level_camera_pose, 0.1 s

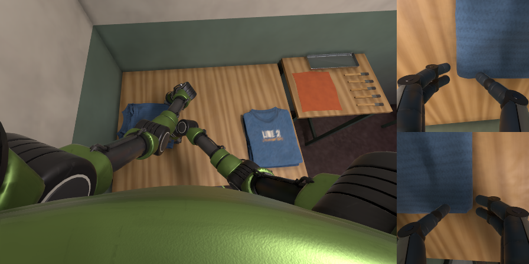R -155 949 305, -17 98 2, 98 18 -9, 42, tips 0 -30 146, 12 29 146, -12 29 147. L -133 950 514, -3 99 16, -99 -5 12, 42, tips 0 30 145, 12 -29 147, -12 -29 147. Base. Camera 1012, 0 94 35, 100 0 0
R461737326483598502598518491042t500500500i500500500m500500500 L467738379497599516401495512042t500500500i500500500m500500500 B500500500

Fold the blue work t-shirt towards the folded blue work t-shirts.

R461741326483598502598518491042 L467741379497599516401495512042
